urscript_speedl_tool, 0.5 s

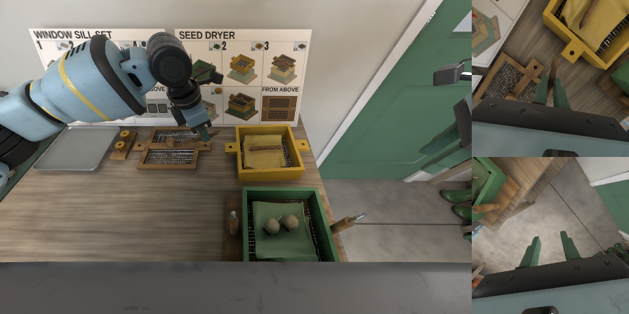R 376 261 187, 0 100 0, 52 0 86, 40. L -89 345 327, 14 99 6, 45 -1 -89, 12. Base. Head 0 54. Camera 448, 0 81 59, 100 0 0

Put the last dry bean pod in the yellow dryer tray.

speedl(in_tool([0.000, 0.000, 0.000, 0.00, 0.00, 0.00]), a=5) # right
rq_move(163) # right
speedl(in_tool([0.197, 0.128, 0.029, -0.08, 0.04, 0.50]), a=5) # left
rq_move(232) # left
set_base([0.000, 0.000, 0.000])
set_head([0.00, 0.00])
